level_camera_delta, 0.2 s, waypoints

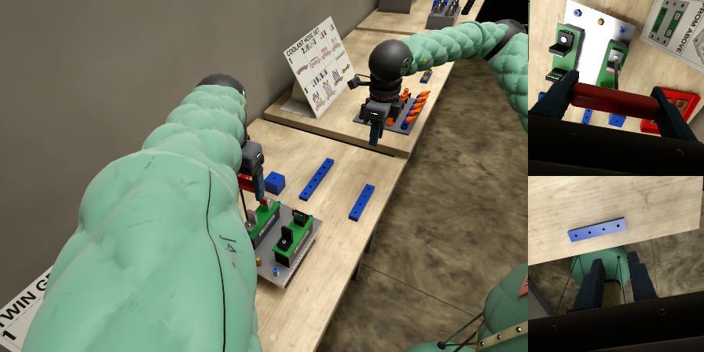R 246 519 649, 0 100 -1, 56 1 83, 28. L -100 458 440, -1 100 0, -89 0 46, 83. Base. Camera 738, -7 70 72, 99 11 0

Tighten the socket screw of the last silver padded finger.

R500500500 L501511500500488500477 B500500500
